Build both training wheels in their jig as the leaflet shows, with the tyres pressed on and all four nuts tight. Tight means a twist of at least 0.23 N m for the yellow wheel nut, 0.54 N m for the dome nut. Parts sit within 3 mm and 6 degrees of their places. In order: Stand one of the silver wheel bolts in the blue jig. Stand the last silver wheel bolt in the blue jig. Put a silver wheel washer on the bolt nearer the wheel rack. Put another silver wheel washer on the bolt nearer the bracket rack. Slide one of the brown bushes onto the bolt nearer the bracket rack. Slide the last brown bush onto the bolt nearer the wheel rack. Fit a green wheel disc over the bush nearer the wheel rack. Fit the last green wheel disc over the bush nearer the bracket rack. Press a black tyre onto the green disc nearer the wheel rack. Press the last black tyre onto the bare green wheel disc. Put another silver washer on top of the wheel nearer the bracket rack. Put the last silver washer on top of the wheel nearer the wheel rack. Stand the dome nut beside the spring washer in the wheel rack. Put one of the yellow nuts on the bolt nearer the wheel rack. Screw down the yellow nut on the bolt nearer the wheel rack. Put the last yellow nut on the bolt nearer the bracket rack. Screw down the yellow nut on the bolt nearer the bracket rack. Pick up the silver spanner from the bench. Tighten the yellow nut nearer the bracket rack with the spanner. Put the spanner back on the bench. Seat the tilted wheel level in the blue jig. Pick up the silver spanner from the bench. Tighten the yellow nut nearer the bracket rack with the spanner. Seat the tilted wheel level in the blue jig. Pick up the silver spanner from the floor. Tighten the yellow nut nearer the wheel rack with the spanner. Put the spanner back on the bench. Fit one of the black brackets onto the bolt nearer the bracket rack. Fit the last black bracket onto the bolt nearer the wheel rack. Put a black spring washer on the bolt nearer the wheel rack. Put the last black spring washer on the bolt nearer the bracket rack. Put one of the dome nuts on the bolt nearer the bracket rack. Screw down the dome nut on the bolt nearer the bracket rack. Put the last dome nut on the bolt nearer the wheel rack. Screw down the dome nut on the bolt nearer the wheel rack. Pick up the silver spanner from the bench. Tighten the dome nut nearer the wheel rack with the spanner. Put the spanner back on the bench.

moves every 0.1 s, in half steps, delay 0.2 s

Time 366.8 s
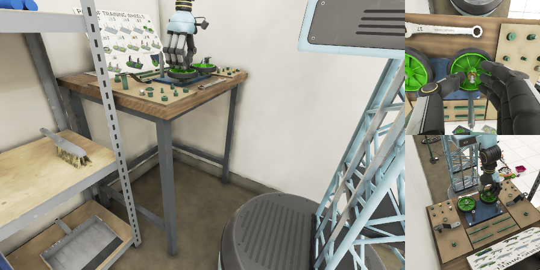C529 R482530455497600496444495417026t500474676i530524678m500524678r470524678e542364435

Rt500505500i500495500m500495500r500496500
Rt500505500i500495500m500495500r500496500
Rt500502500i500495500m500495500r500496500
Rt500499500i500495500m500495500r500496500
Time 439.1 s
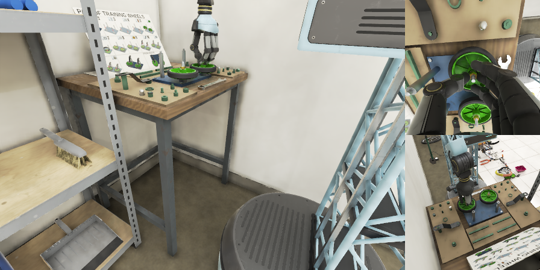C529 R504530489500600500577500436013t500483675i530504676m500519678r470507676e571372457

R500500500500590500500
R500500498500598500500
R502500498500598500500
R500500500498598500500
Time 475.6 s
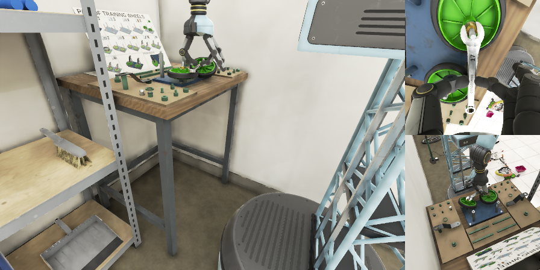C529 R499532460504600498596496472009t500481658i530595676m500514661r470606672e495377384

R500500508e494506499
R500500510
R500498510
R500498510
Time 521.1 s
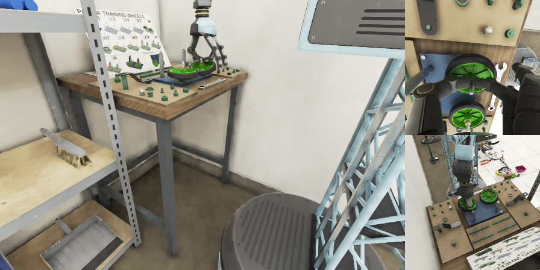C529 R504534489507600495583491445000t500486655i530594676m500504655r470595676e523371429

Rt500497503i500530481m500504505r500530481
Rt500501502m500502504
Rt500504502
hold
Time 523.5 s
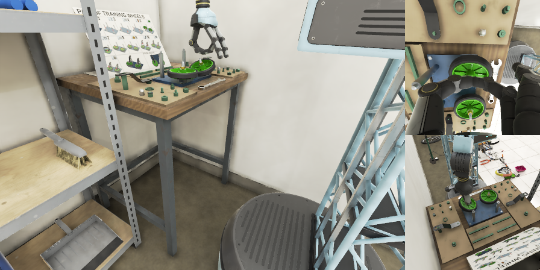C529 R505525491507600495583491444000t500489657i530594676m500505659r470594676e527366426

R495498495503488495500
R490498490506476489500
R485498483509470486500
R485498483509472484500
R487498483509472484500
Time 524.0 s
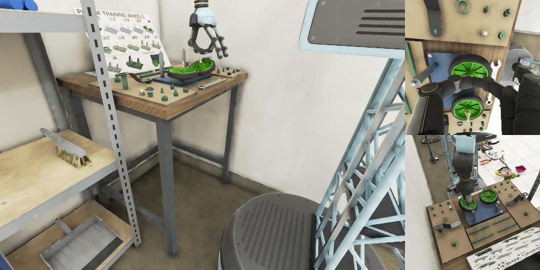C529 R504524489512599498588489453000t500489657i530594676m500505659r470594676e523366421

R487498483511472486500
R489498484511472486500
R489498484513472486500e472500456
R487498483513472488500
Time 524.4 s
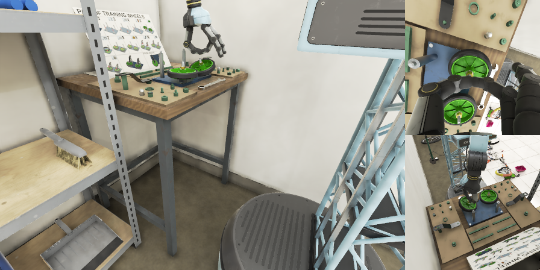C529 R502524486521597509594482470000t500489657i530594676m500505659r470594676e516367413

R487498483513472488500
R487498483515472489500
R487498483514474491500
R494498489509484494500
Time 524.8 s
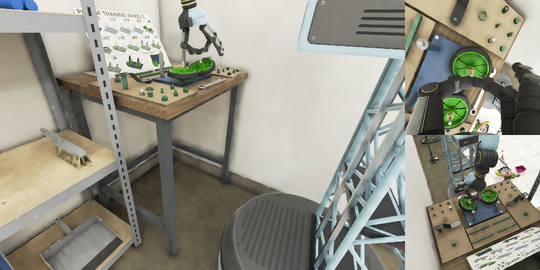C529 R499523483526594522596476488000t500489657i530594676m500505659r470594676e511367403

hold
hold
hold
hold
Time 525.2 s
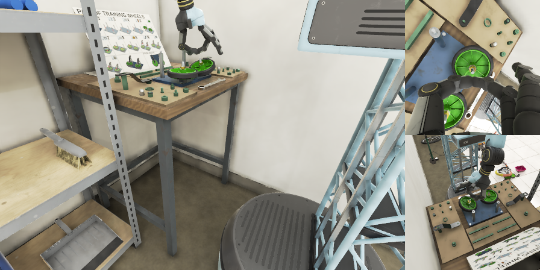C529 R498523482527592529596473496000t500489657i530594676m500505659r470594676e508367398

R500500500t500500501m500497500
Rt500485514i500499501m500513513r500499501
Rt500454524i500498501m500545523r500498501
Rt500433520i500497501m500568519r500497501
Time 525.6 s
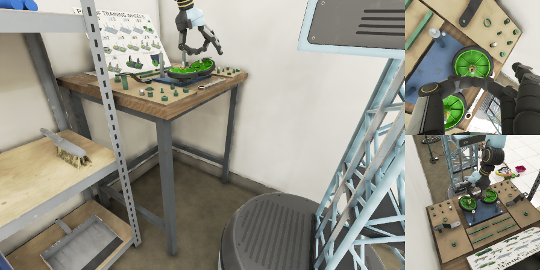C529 R498523482527592529596473496000t500487660i530594676m500507663r470594676e508367398

Rt500435507i500497501m500561509r500497501
Rt500454496i500498501m500539499
Rt500475494m500520496
Rm500515496
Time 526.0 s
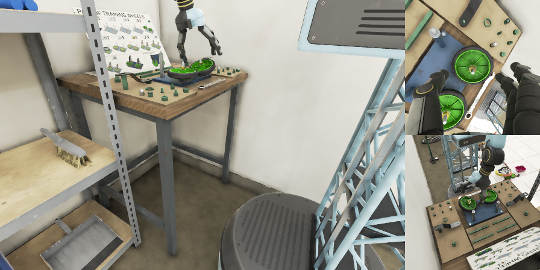C529 R498523482527592529596473496133t500419680i530591678m500576682r470591678e508367398

Rt500494498
R502508502t500498499m500504498r500499500
R507520506t500503501i500498501m500498500r500497501
R510530510t500501500i500498500m500500499r500498500
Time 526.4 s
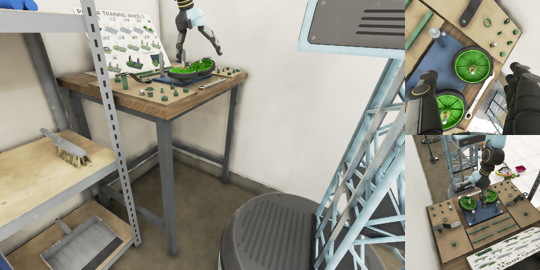C529 R498523482527592529596473496152t500408676i530591678m500589678r470591678e508368398

R512532511t500504500i500495500m500498500r500496500
R509526508t500501500i500499500m500499500r500499500
Rt500500499m500499500
Rt500499500i500501500r500501500
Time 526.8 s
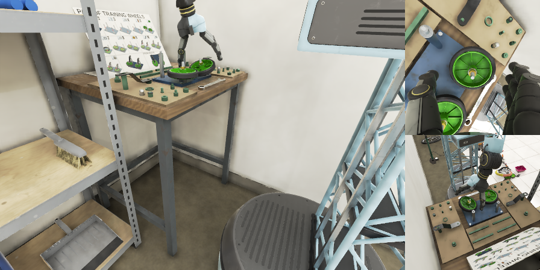C529 R500530484527592529596473496152t500412677i530586678m500587678r470586678e505372401

Rt500503501i500497501m500499501r500497501
Rt500501500i500499500m500499500r500499500
Rt500500499i500501500m500500499r500501500
Rt500502501i500499500m500498500r500499500
R502502502t500500499i500500499m500500499r500500499
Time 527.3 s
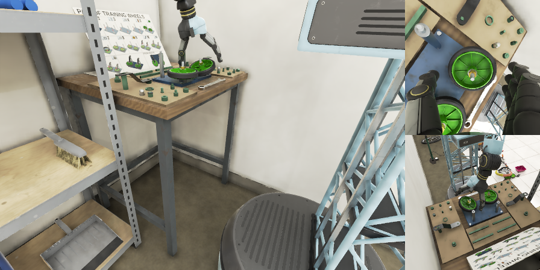C529 R500530484527592529596473496150t500412676i530588679m500586678r470587678e505372401

R503508505t500502500i500496500m500498500r500497500
R505516507t500503500i500501500r500500501
R507522507t500500499i500500499r500499500
R507522507t500503500i500497500m500497500r500496500
R506520509m500497500r500497500
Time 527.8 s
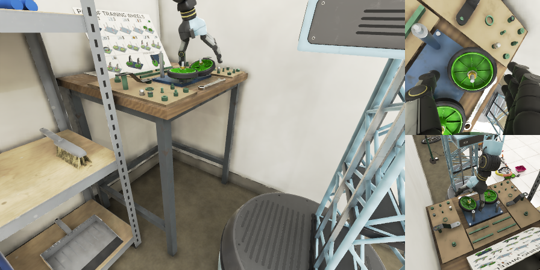C529 R501532485527592529596473496146t500414676i530586678m500584678r470586679e503374403

R504518509t500503500i500496500r500497499
R503514505t500503501i500499500m500499500r500500501
R502506502t500499500r500500499
Rt500499500i500499500m500499500r500499500
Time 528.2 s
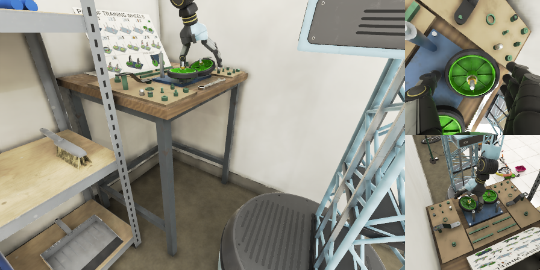C529 R502536487527592529596473495140t500417676i530581678m500581678r470581678e502376405

Rt500504501i500497501m500497501r500496500
Rt500510502i500494501m500494501r500494501
Rt500500499i500500499m500499500r500500499
Rt500501498i500498499m500498499r500498499
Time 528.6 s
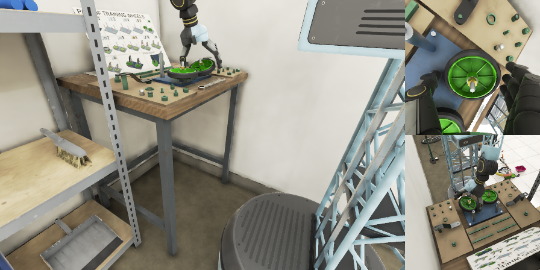C529 R502536487527592529596473496138t500418677i530580679m500579679r470580679e502376405

Rt500502498i500496499m500496499r500496499
Rt500507499i500492500m500492499r500492500
Rt500510500i500490500m500490500r500490500
Rt500509500i500489500m500489500r500489500
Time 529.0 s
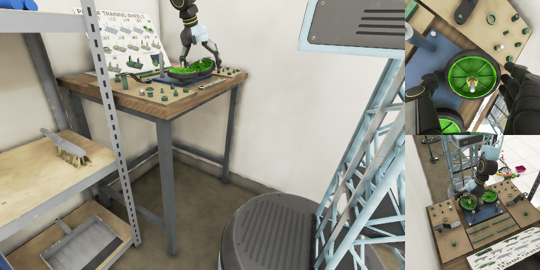C529 R502536487527592529596473496129t500422676i530575678m500574678r470575678e502376405

Rt500497500i500501500m500498500r500499500
Rt500502502i500501501m500495501r500500501
Rt500509502i500499501m500493501r500498501
Rt500514503i500494501m500492502r500495501
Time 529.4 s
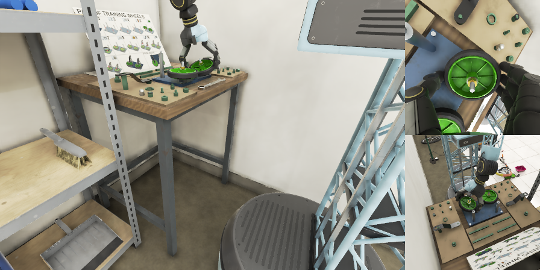C529 R502536487527592529596473496123t500425676i530568678m500571677r470567678e502376405

Rt500513502
Rt500515501i500493500m500487501r500493500
Rm500486501
hold
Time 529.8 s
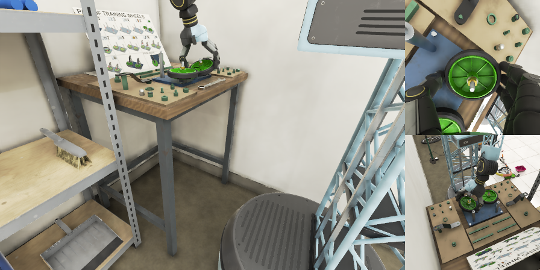C529 R502536487527592529596473496120t500428677i530565679m500571678r470566679e502376405

Ri500496500
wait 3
R500500498
hold
R500498500495498505500
R502498500490498508500
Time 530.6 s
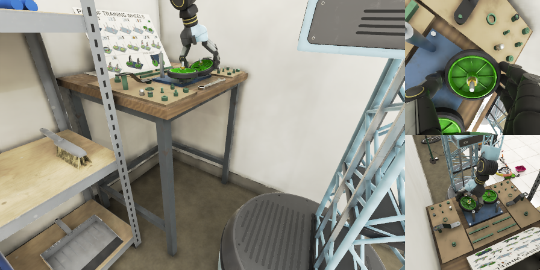C529 R502536487527592529596473496120t500427676i530564679m500571678r470565678e502376405

R505498503489498512500
R504498503489500512500
R505500503487500512500
R505500505487500512500
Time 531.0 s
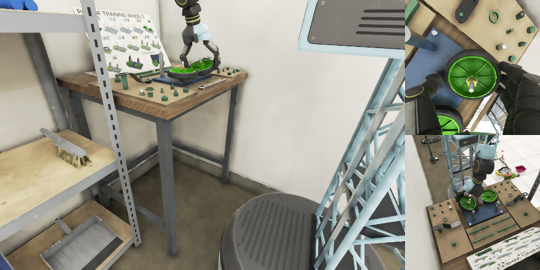C529 R503536487521595524598479498120t500427676i530564679m500571678r470565678e509372413

R505498503487500512500
R504498503487500512500
R505498505487500512500
R503498505489500514500
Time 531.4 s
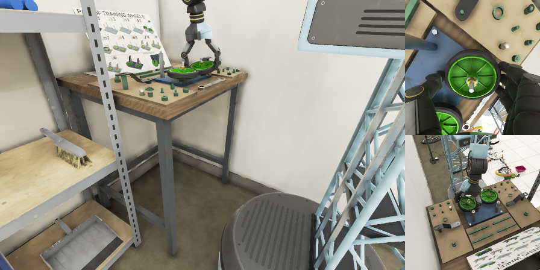C529 R503536488513598516599486500120t500427676i530564679m500571678r470565678e519370422

R505498505489500514500
R505498505487500514500
R505500505487500512500
R505498505489502512500e558498544
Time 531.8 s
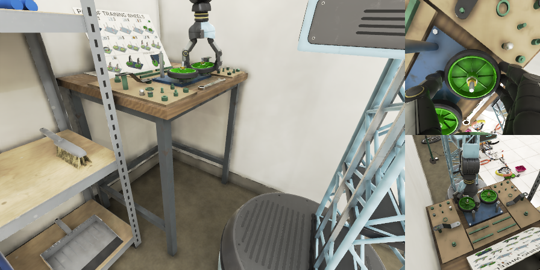C529 R504536488505600508600495501120t500427676i530564679m500571678r470565678e530368432

hold
hold
hold
R500500500
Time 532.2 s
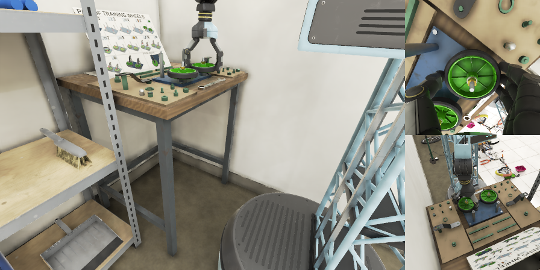C529 R505536489500600503600500500120t500427676i530564679m500571678r470565678e537368437

R502502500
R500502500
Rt500510501i500497500m500490501r500496500
Rt500503500i500499500m500497500r500499500
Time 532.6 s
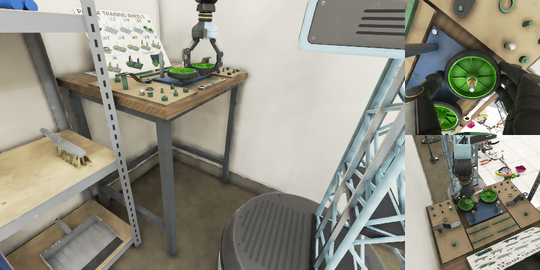C529 R505537489500600503600500500120t500427676i530564679m500571678r470565678e537368438

Rt500499500i500501500m500501500r500501500
hold
Rt500499500i500501500m500501500r500501500
Ri500501500m500501500r500501500
Rt500497500i500503500m500503500r500503500
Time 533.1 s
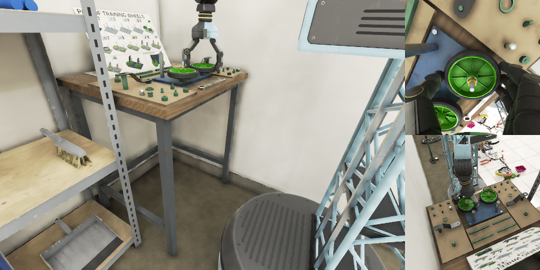C529 R505537489500600503600500500124t500425676i530565679m500572677r470566678e537368438

Rt500494500i500509500m500507500r500509500
Rt500492500i500512500m500508501r500512500
Rt500492500i500513500m500508501r500512500
Rt500494501i500511500m500509501r500510500
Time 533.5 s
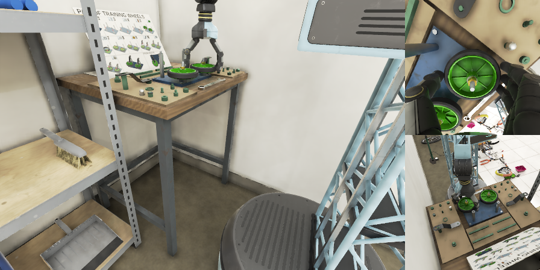C529 R505537489500600503600500500135t500420676i530573679m500579678r470574679e537368437

Rt500495500i500508499m500505500r500508499
Rt500495500m500502500r500504500
Rt500498500r500502500
Rt500499500i500501500
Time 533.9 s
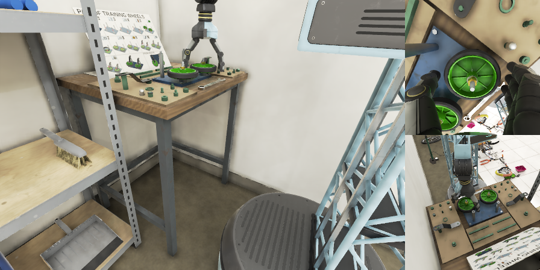C529 R505537489500600503600500500150t500413676i530584678m500586678r470585678e537368437

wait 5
R500498500
R500486500
R500472498
R503464496
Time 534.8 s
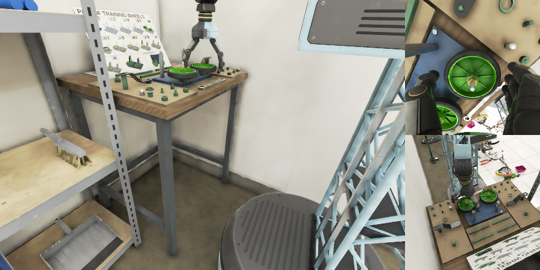C529 R505536489500600503600500500151t500412676i530586678m500586678r470586678e537367437

R503464495
R509466484496510499500
R516462473495518497500
R524462464495524495500
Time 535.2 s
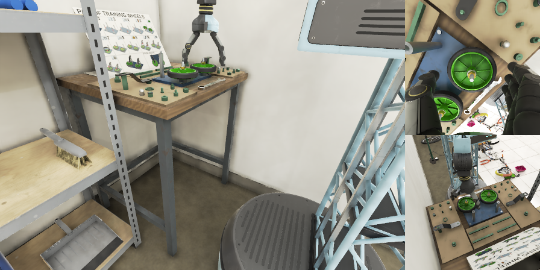C529 R505529487500600503600500498151t500412676i530586678m500586678r470586678e540363432

R522462460495526493500
R521476455497530495500
R518488451498534498500e505480466
R519496449498536500500
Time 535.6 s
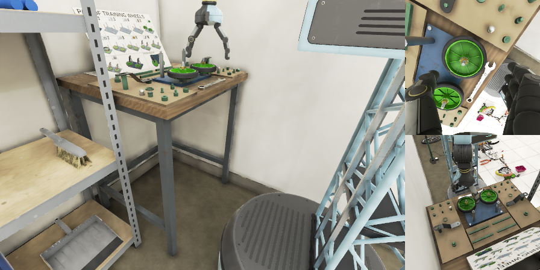C529 R510522479503600500598497479151t500412676i530586678m500586678r470586678e541357424

R517494448498536500500
R517496448498536500500
R516496450500534500500
R511498467500522500500
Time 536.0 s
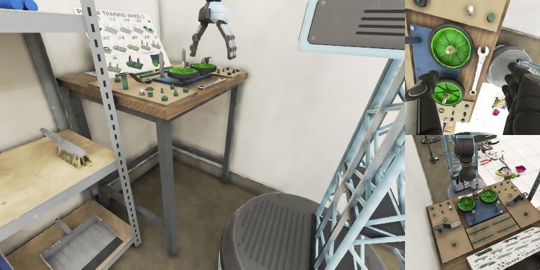C529 R513521469503600498589497455151t500412676i530586678m500586678r470586678e542353417

hold
hold
hold
Ri500502499r500502499
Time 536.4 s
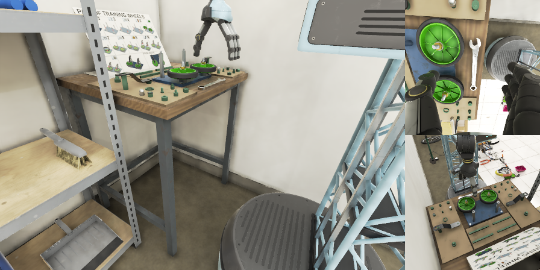C529 R515520465502600498584497446151t500412676i530586678m500586678r470586678e542352414

Rt500499500i500512496m500501500r500512496
Rt500497500i500526489m500503500r500524490
Rt500496500i500529486m500504500r500526487
Ri500521488m500503500r500524485
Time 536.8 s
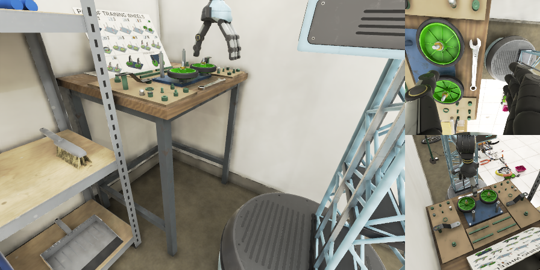C529 R515520465503600498584497446152t500411676i530597675m500587678r470597675e542352414

Rt500498500i500515489r500518487
Ri500510492r500512491
hold
hold
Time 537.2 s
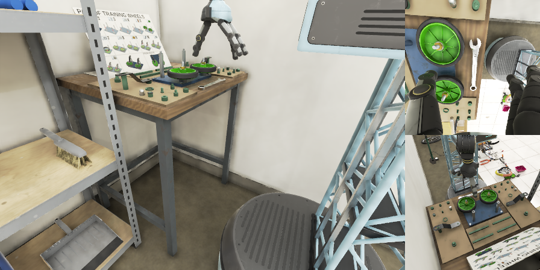C529 R515520465503600498584497446152t500407676i530621660m500590678r470622659e542352414

R500502498t500504500i500501499m500497500
R501506496t500507500m500493500
R499508496t500510500m500490500
R499510496t500510499m500490499
R499508496t500510499m500490499
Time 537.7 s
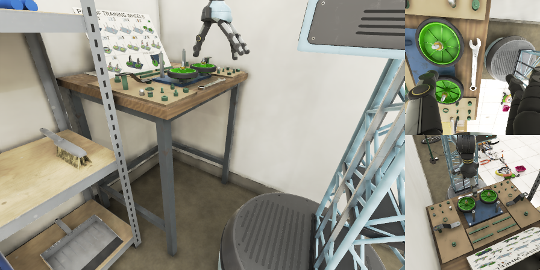C529 R515521464503600498584497446149t500412677i530624657m500585679r470624657e542352415

R501508494t500508500m500490500
R501508496t500507500m500489500
R501510496t500506500m500489500
R501510496t500507500m500488500
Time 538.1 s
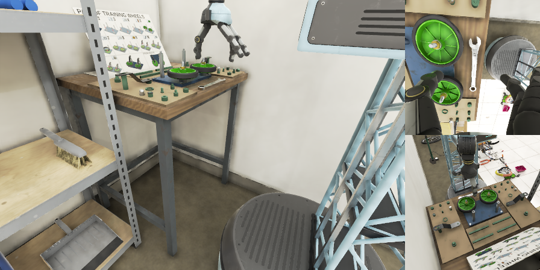C529 R515523463503600498584497446126t500423676i530625657m500572678r470624657e541353415

R501508494t500507499m500489500
R501508494t500508499m500488500
R501508494t500508500m500488500
R501510496t500508500m500488498
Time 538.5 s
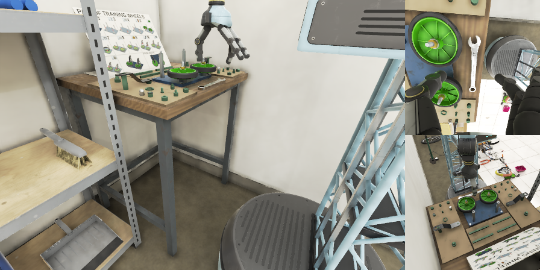C529 R515525462502600498584497446104t500431676i530625657m500559678r470624657e540354416

R501508496t500509500m500488493
R501508496t500510500m500488488
R501508496t500510500m500489484
R501510496t500509500m500490489
